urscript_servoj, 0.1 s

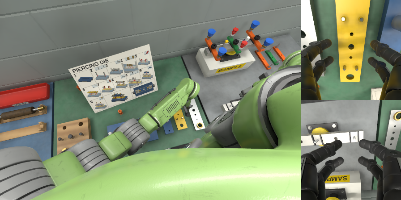R joints 64 -29 83 62 114 154 -37, 238 -530 225, 0 0 -100, 5 100 0, 29, tips 18 -23 147, 18 22 146, -18 22 146, -18 -23 147. L joints -61 20 18 51 145 109 116, 323 -238 42, 0 0 -100, -1 100 0, 68, tips 19 42 147, 18 -42 147, -18 -42 147, -18 43 147. Torso joints 832. Base. Head -13 67. Camera 88 -17 834, 38 -9 -92, -23 -97 0
servoj([1.1246, -0.5132, 1.4466, 1.0792, 1.9967, 2.6909, -0.6471]) # right
rq_move(196) # right
set_thumb([0.018, -0.023, 0.147]) # right
set_index([0.018, 0.022, 0.146]) # right
set_middle([-0.018, 0.022, 0.146]) # right
set_ring([-0.018, -0.023, 0.147]) # right
servoj([-1.0626, 0.3560, 0.3171, 0.8959, 2.5262, 1.9077, 2.0272]) # left
rq_move(117) # left
set_thumb([0.019, 0.042, 0.147]) # left
set_index([0.018, -0.042, 0.147]) # left
set_middle([-0.018, -0.042, 0.147]) # left
set_ring([-0.018, 0.043, 0.147]) # left
set_torso([0.832])
set_base([0.000, 0.000, 0.0000])
set_head([-0.2342, 1.1711])

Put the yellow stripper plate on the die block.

servoj([1.1243, -0.5003, 1.4385, 1.0757, 1.9913, 2.6967, -0.6258]) # right
set_index([0.018, 0.023, 0.147]) # right
servoj([-1.0615, 0.3596, 0.3086, 0.8912, 2.5329, 1.8945, 2.0326]) # left
rq_move(118) # left
set_index([0.018, -0.043, 0.147]) # left
set_ring([-0.018, 0.042, 0.147]) # left
set_base([0.000, 0.000, -0.0001])
set_head([-0.2339, 1.1696])
